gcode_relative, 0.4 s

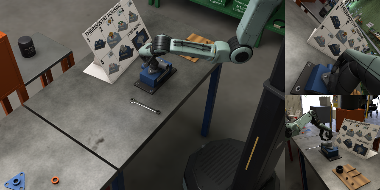R 451 278 114, -1 -25 -97, 100 -4 0, 1, tips 22 41 129, 25 68 131, 8 54 79, -13 51 70. Camera -530 1148 1276, 53 -44 -72, -65 -76 -1

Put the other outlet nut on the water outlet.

G91 G1 X0.7 Y-0.1 Z-13.7 A0.0 B0.0 C0.0 S0.3
M100 (thumb) 0.7 -1.0 1.0
M100 (index) 0.1 0.9 1.0
M100 (middle) 0.0 -1.0 1.6
M100 (ring) 0.0 -0.6 1.1
